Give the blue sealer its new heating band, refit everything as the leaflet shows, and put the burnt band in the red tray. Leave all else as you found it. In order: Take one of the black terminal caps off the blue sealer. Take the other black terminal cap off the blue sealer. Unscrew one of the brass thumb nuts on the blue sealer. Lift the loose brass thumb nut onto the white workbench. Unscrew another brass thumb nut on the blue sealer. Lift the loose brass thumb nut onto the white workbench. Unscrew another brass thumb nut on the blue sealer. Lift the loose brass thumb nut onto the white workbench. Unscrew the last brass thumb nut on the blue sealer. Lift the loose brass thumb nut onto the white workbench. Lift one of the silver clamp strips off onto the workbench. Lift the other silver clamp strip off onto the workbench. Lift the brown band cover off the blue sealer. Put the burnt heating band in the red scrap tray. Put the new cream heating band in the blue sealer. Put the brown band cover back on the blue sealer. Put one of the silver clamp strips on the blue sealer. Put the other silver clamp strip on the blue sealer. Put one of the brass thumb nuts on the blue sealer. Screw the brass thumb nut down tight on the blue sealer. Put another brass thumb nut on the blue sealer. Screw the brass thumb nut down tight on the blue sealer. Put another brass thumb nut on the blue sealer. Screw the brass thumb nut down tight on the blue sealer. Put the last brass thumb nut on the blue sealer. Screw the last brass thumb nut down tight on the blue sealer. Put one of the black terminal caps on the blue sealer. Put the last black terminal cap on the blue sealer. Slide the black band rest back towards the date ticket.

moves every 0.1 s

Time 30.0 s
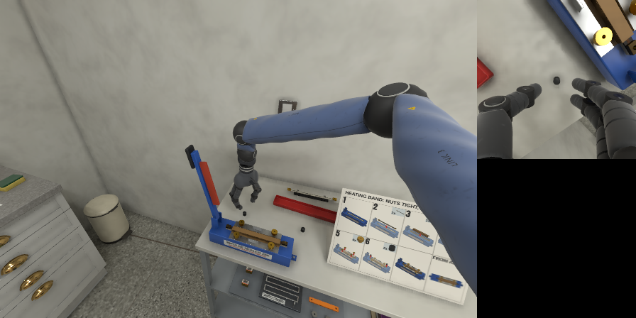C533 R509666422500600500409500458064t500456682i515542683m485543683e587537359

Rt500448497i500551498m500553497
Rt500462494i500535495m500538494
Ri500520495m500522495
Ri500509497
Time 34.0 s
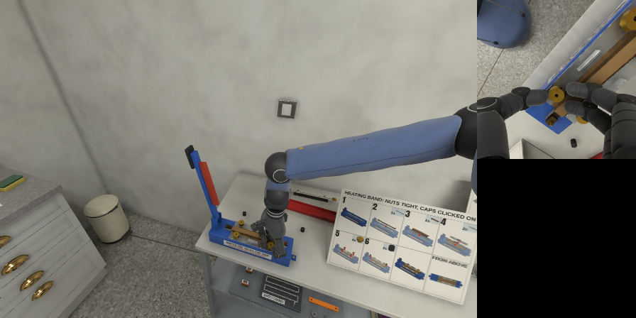C533 R531671368500600500467500594024t500476657i515523659m485522659e626543345

hold
Rt500498501i500502501
Rt500504501i500496501m500496501
hold
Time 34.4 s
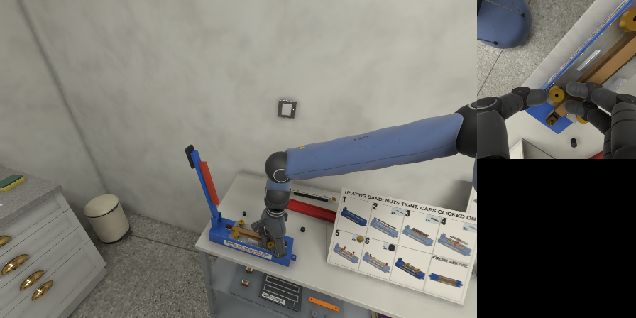C533 R531671368500600500467500594023t500476659i515522660m485522660e626542345

Rt500505500i500495500m500495500
Rt500504500i500495500m500495500
Rt500503500i500495500m500495500
R499499500t500498500i500495500m500495500
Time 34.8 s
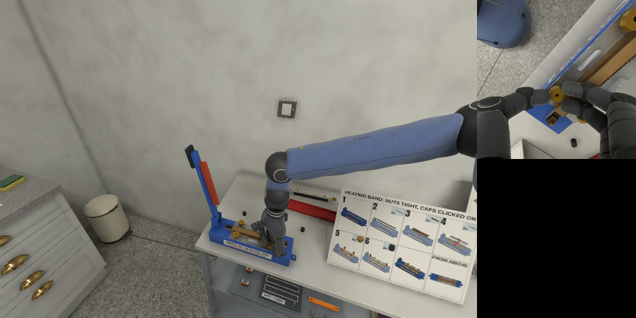C533 R531671368500600500467500594014t500480659i515516660m485517660e626542345

Ri500495500m500495500
Ri500495500m500494500
R499499499500492500500i500500499m500494500
R500499498500473500500i500501499m500494499
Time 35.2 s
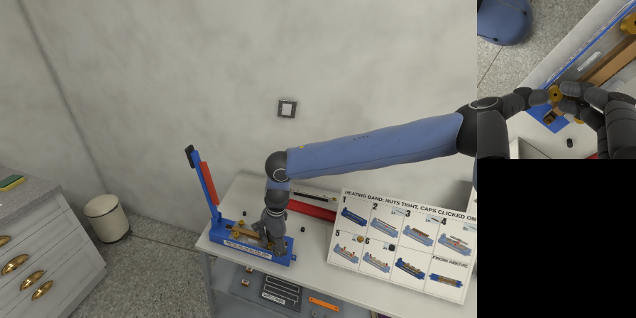C533 R531671368500600500457500590014t500477659i515515661m485512661e626541345

R499500498500458500500t500502500i500498499m500498499e498492500
R499500498499453500500t500505498i500495498m500497497
R498499497499452500500t500507497i500492497m500496497e495491501
R499499497500451500500t500508496i500491496m500494496
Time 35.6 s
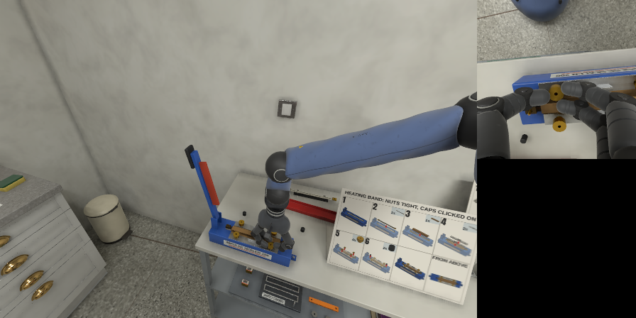C533 R531671368500600500408500540012t500479659i515516661m485511661e624537345

R499499497500452500500e496489500
R499499497500452499500
R499499498500452499500e495489501
R500499498500452500500
